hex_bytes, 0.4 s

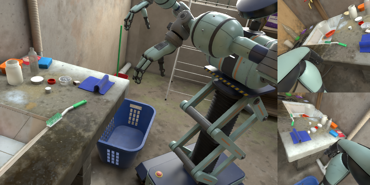R 37 310 1142, 15 97 -18, -94 8 -34, 96, tips 15 -12 123, 21 106 124, 4 106 125, -13 107 122. L 87 355 692, 0 100 0, 88 0 48, 96, tips 15 12 123, 21 -106 124, 4 -106 125, -13 -107 122. Camera 1343, 7 53 85, 99 -13 0

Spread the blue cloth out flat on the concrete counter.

932AEF9D690492399C000800800800800800800800800800800800800800800800800800800000800800800800800800800800800800800800
